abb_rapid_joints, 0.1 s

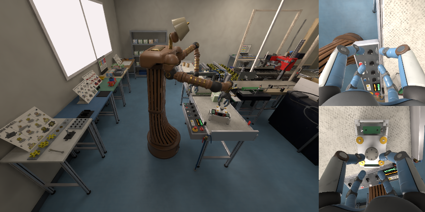R joints 13 83 -102 74 85 -76 -156, 753 40 234, 1 0 -100, -78 -62 -1, 63, tips 0 -41 179, 43 0 179, 0 41 179, -42 0 179. L joints 61 113 -146 137 59 -37 -48, 387 388 195, 0 0 -100, 61 79 0, 66, tips 0 42 179, 43 0 179, 0 -43 179, -43 0 179. Torso joints 526. Base. Camera 256 -1395 1101, -19 79 -58, 97 24 0
T_ROB_R: MoveAbsJ [12.7,82.6,-101.7,73.8,85.3,-76.3,-155.8], vmax, fine, tool0;
T_ROB_R: g_MoveTo 63.1;
T_ROB_R: Set_thumb [0.0,-41.2,179.1];
T_ROB_R: Set_index [42.7,-0.2,179.4];
T_ROB_R: Set_middle [-0.4,41.4,178.7];
T_ROB_R: Set_ring [-42.2,-0.1,179.3];
T_ROB_L: MoveAbsJ [61.4,112.7,-146.3,137.4,58.9,-36.5,-47.8], vmax, fine, tool0;
T_ROB_L: g_MoveTo 65.7;
T_ROB_L: Set_thumb [0.0,42.3,178.8];
T_ROB_L: Set_index [43.1,-0.1,179.1];
T_ROB_L: Set_middle [-0.1,-43.0,178.6];
T_ROB_L: Set_ring [-42.7,-0.1,178.6];
Set_torso [525.8];
Set_base [0.0,0.0,0.0];

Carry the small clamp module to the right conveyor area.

T_ROB_R: MoveAbsJ [15.1,85.0,-100.6,84.1,85.7,-78.9,-148.5], vmax, fine, tool0;
T_ROB_R: Set_thumb [0.0,-41.9,178.8];
T_ROB_R: Set_index [42.7,0.0,179.5];
T_ROB_R: Set_middle [-0.4,41.5,178.6];
T_ROB_R: Set_ring [-41.9,-0.1,179.3];
T_ROB_L: MoveAbsJ [61.5,112.7,-146.3,137.4,58.9,-36.6,-47.8], vmax, fine, tool0;
T_ROB_L: g_MoveTo 65.5;
T_ROB_L: Set_thumb [0.0,42.4,178.8];
T_ROB_L: Set_index [42.8,-0.1,179.0];
T_ROB_L: Set_middle [-0.2,-43.1,178.8];
T_ROB_L: Set_ring [-43.4,-0.1,178.8];
Set_base [0.0,-0.1,0.0];
